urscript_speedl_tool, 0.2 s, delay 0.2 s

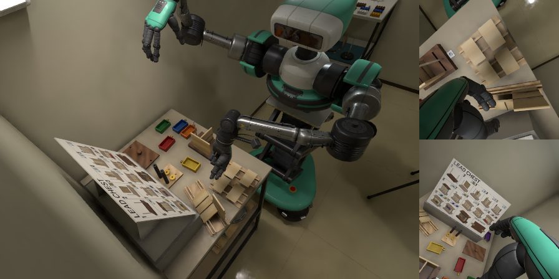R -165 373 677, 0 100 0, -67 0 -74, 96, tips 15 -12 123, 21 106 124, 4 106 125, -13 107 122, -28 104 102. L -51 720 416, -53 55 -64, -22 -82 -52, 21, tips 15 -29 124, 23 -64 126, 6 -65 125, -10 -40 66, -21 -39 59. Base. Camera 1672, -7 78 63, 100 9 0

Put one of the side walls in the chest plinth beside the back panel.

speedl(in_tool([0.000, 0.000, 0.000, 0.00, 0.00, 0.00]), a=5) # right
rq_move(0) # right
set_thumb([0.000, 0.000, 0.000]) # right
set_index([0.000, 0.000, 0.000]) # right
set_middle([0.000, 0.000, 0.000]) # right
set_ring([0.000, 0.000, 0.000]) # right
set_little([0.000, 0.000, 0.000]) # right
speedl(in_tool([-0.020, -0.016, 0.015, 0.06, -0.43, 0.52]), a=5) # left
rq_move(199) # left
set_thumb([0.000, 0.000, 0.000]) # left
set_index([0.000, 0.000, 0.000]) # left
set_middle([0.000, 0.000, 0.000]) # left
set_ring([0.000, 0.000, 0.000]) # left
set_little([0.000, 0.000, 0.000]) # left
set_base([0.000, 0.000, 0.00])
